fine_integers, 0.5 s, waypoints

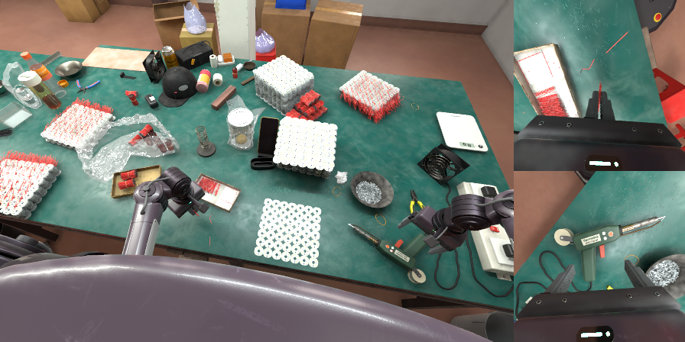R 420 -425 857, 0 0 -100, 61 80 0, 93. L 380 298 803, 0 0 -100, -88 48 0, 4. Base. Head 12 58. Camera 122 13 1567, 52 11 -85, 21 -98 0
42022,-42502,85729,10047,29757,42,9334,37963,29755,80272,-15952,27055,-70,371,0,0,0,2096,10110

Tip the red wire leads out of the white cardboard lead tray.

42040,-42478,85744,10029,29725,15,9334,33010,33813,79272,-20497,23779,57,382,-14,-13,-1,2082,10103
